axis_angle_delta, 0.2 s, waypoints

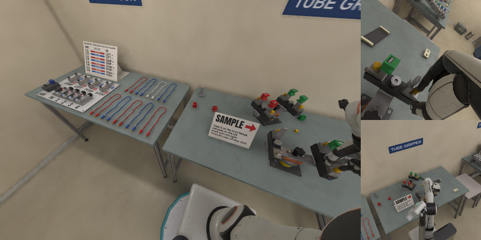R 400 -317 177, 1 0 -100, -1 -100 0, 11, tips 21 43 176, 22 90 178, 9 61 106, -14 57 94, -30 55 85. Base. Camera 12 185 643, 61 25 -76, 38 -93 0

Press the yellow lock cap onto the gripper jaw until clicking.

position: -0.2 0.1 -0.8; rotation: 0.86 0.30 -0.41 0.2; gripper: 1.1; thumb: 0.0 0.0 0.0; index: 0.0 0.0 0.0; middle: 0.0 0.0 0.0; ring: 0.0 0.0 0.0; little: 0.0 0.0 -0.1
